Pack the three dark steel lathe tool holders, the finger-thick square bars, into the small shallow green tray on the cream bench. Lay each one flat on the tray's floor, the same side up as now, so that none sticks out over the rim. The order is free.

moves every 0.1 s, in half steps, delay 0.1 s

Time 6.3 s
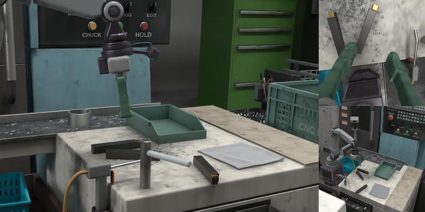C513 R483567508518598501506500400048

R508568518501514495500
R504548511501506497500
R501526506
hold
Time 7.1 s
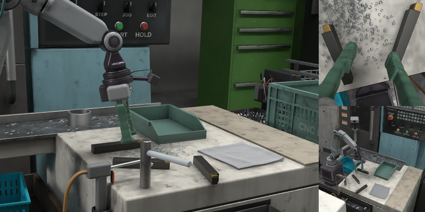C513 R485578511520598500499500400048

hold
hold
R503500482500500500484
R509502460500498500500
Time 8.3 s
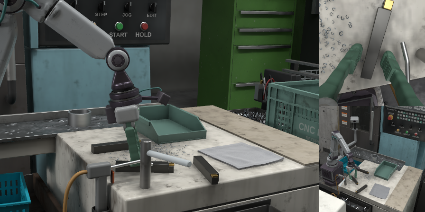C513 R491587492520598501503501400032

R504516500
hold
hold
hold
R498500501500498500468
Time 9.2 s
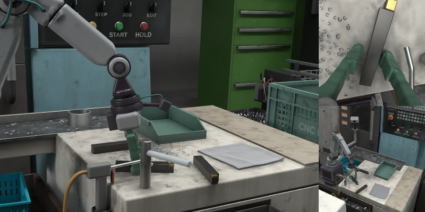C513 R491589492521598501504500400019

hold
hold
hold
R500490500
R500472500
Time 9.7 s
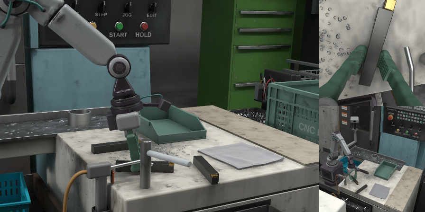C513 R491589492520598501504500400019

R504446507
R505420520499496498500
R508422546499490498500
R513442578500486500500
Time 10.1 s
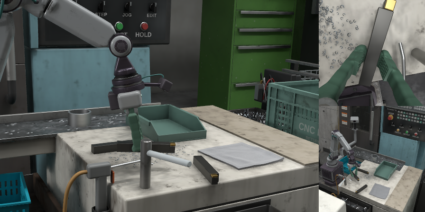C513 R492574497521598501508500400019

R515468602500482500500
R516486613502480499500
R517496617502480499500
R517500617502480499500
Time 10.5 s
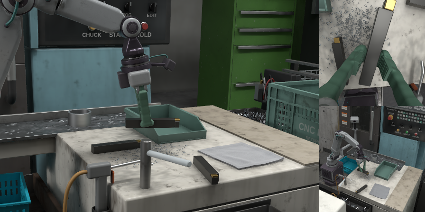C513 R495570521520598504522499402019

R518500616502480499500
R518500616502480499500
R518500616502480499500
R518500616502480499500
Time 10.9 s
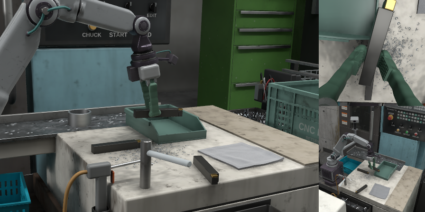C513 R499570547519598507536499407019

R517504610502484499500
R516510599503486498500
R514512580503490498500
R509510555
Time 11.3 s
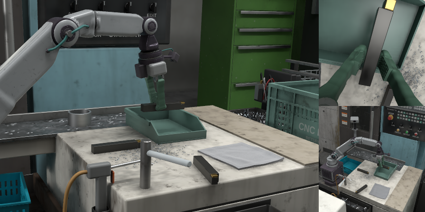C513 R502572566518598509545500411019

R505506532
hold
R502498503
hold
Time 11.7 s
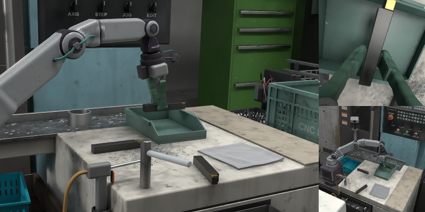C513 R503573572518598510546500411019

hold
R501512497499498498500
R501526495
R501540495
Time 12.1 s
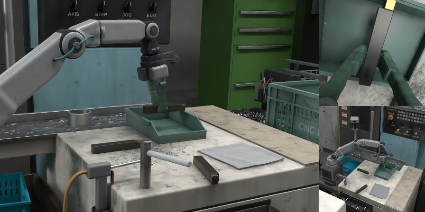C513 R503577572519598510547500412019

R501548497500500500500
R502542499
R500530500
R499520498
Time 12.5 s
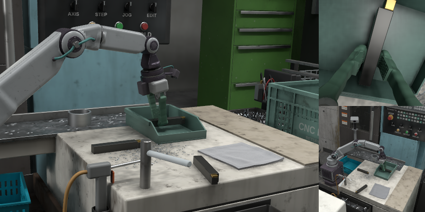C513 R503586572519598510547500412019

R500514500500500500514
R500506500500500500513
hold
hold
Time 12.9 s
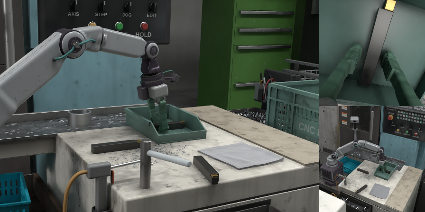C513 R503588572519598510547500412032

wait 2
R499480498
R498456492
R505436472500494500500
R515428445500486500506
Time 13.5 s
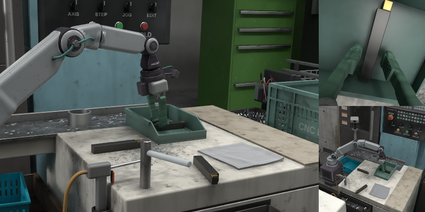C513 R503582570519598510548500412032

R524448417500468500500
R531478397497450499500
R536494390497444499500
R536498390499442498505
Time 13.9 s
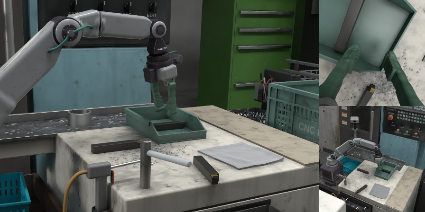C513 R509572551516598513570499429038

R535500392498440497500
R535502392498440497500
R536502390498440497500
R536500390498440497505
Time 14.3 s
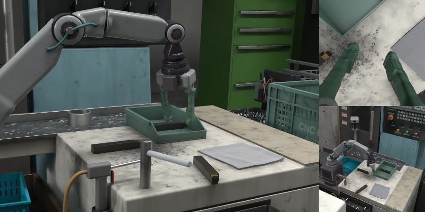C513 R517572526510598519594496466043

R537500391500440496500
R536504394500442496500
R533512400500450496500
R529518410499460498500
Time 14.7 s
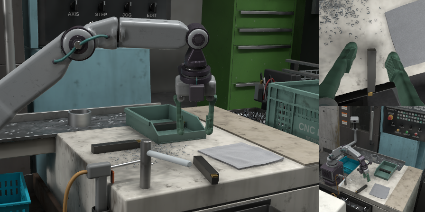C513 R524573502504598522599494510048

R523520431499474498500
R515520454
R508512474499498498500
hold
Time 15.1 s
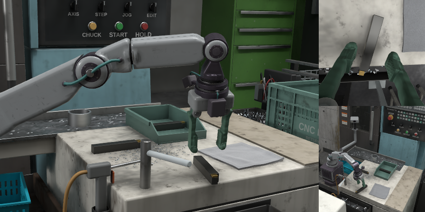C513 R529577489501598522596493525048

hold
hold
R499516503500500500492
R498532504500502500500
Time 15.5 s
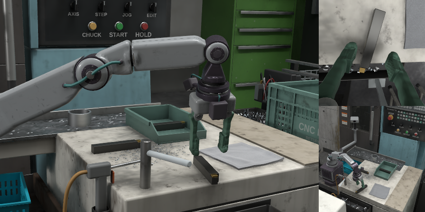C513 R529577488502598522596492526048

R499540505
R500542507500502500500
R500536507
R500524504
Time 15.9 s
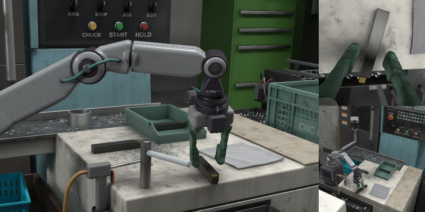C513 R529586490502598522597493524040

hold
R500504500
R500500500
hold
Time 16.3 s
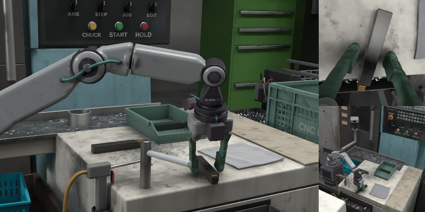C513 R529589490502598522597493524040

hold
hold
R500500500500500500460
hold
hold
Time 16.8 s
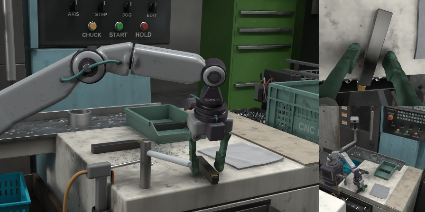C513 R529589490502598522597493524025

hold
hold
hold
R498490501
R498472501
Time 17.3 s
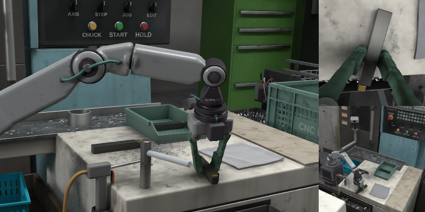C513 R529589490502598522597493524019

R497444506500506500500
R492418518500516500500
R486418540500530500500
R482440568500544500500
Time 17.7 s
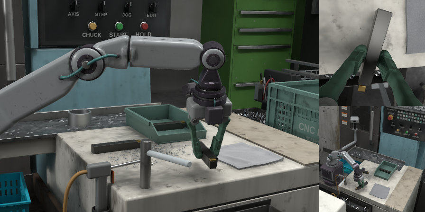C513 R527575493504598521598493516019

R479466588500554500500
R479484595500556500500
R480496597501556502500
R481498599501556502500
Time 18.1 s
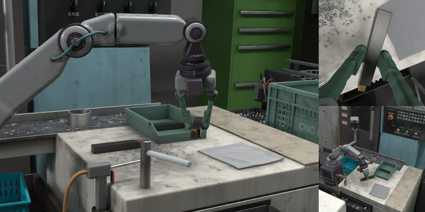C513 R523569510511598519598492481019

R479498600500556500500
R479498600500556500500
R478498598500556500500
R480500597502556499500
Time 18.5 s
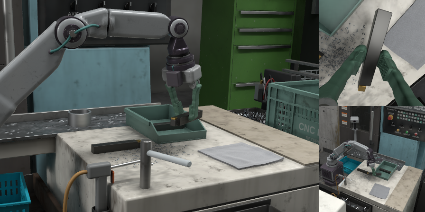C513 R518569535518598511578492438019

R481504596502552499500
R479508593501546502500
R482510577501532502500
R487510554502516499500
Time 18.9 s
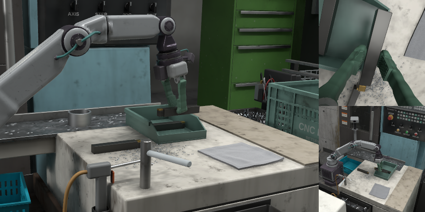C513 R513571555521598504550493414019

R493506532
hold
hold
hold
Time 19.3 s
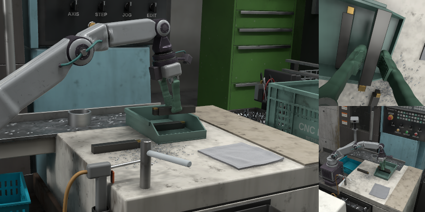C513 R512572561522598504546493412019

R500498500
R500500500
R499512498500502500500
R500526496
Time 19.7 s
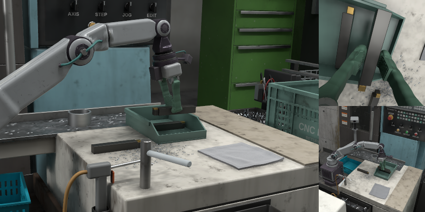C513 R512573561522598504546493412019

R501542497500502500500
R499552498
R500544500
R500532500
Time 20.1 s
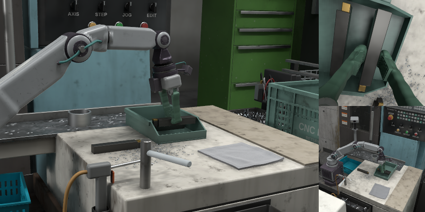C513 R512583561522598503545493411019

R500520500
R500514500500500500514
R499508498500500500513
hold
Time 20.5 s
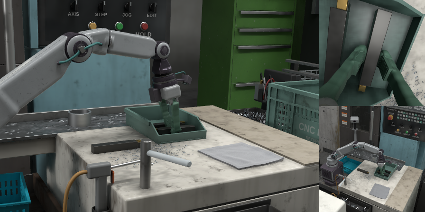C513 R512588561522598503545493411025

hold
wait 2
R496480498
R489458493
R472446475502500499500
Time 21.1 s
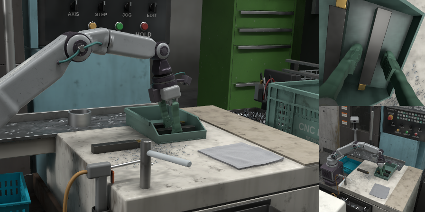C513 R512585560522598504545493411032

R453446458503500498507
R443462449503498498500
R441484446503498498500
R440496444505498497505
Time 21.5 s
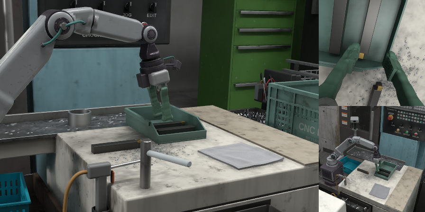C513 R501575551524597506546495411039

R435498438506500499500
R428500431506500499500
R425504430506498499504
R422508429503498498500
